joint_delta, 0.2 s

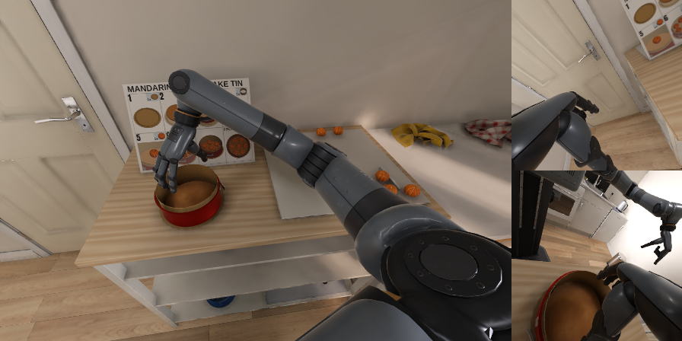R joints 61 35 -34 84 96 -100 -62, 577 -65 124, 5 -4 -100, -46 88 -6, 96, tips 17 -20 118, 29 109 122, 6 110 122, -18 111 119. L joints 15 90 -10 119 71 -62 38, 563 382 154, 0 0 -100, -100 0 0, 66, tips 17 11 123, 28 -100 125, 6 -44 75, -13 -40 67. Torso joints 636. Base. Head -28 43. Camera 124 -38 516, 65 -34 -68, -47 -88 0

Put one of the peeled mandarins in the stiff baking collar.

R474545533540504511562500t500504501i500501499m500501500r500500500 L503499498500499499501501t500500500i501496499m500500500r500500500 B500500500 E500500
